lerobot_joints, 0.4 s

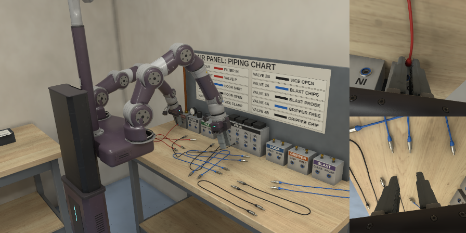R joints 14 25 27 100 -32 25 93, 433 -332 144, 6 -24 -97, 98 20 1, 32. L joints 7 70 4 63 4 27 -11, 641 252 45, 27 0 -96, 1 100 0, 12. Torso joints 796. Base. Camera -624 -1283 802, 59 73 -34, 76 -64 -6
{"right_j1.pos": 13.9, "right_j2.pos": 24.6, "right_j3.pos": 27.2, "right_j4.pos": 100.3, "right_j5.pos": -32.2, "right_j6.pos": 24.5, "right_j7.pos": 93.5, "right_grip.pos": 34, "left_j1.pos": 7.0, "left_j2.pos": 69.8, "left_j3.pos": 3.8, "left_j4.pos": 63.1, "left_j5.pos": 4.3, "left_j6.pos": 27.5, "left_j7.pos": -11.2, "left_grip.pos": 13, "t1.pos": 795.6, "forward.pos": 0.0, "left.pos": 0.0, "turn_left.pos": 0.0}

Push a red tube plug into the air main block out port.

{"right_j1.pos": 13.8, "right_j2.pos": 25.2, "right_j3.pos": 27.0, "right_j4.pos": 99.8, "right_j5.pos": -31.9, "right_j6.pos": 24.9, "right_j7.pos": 93.2, "right_grip.pos": 34, "left_j1.pos": 6.9, "left_j2.pos": 72.5, "left_j3.pos": 2.4, "left_j4.pos": 59.3, "left_j5.pos": 4.0, "left_j6.pos": 29.3, "left_j7.pos": -10.6, "left_grip.pos": 0, "t1.pos": 795.5, "forward.pos": -0.4, "left.pos": 0.0, "turn_left.pos": 0.0}
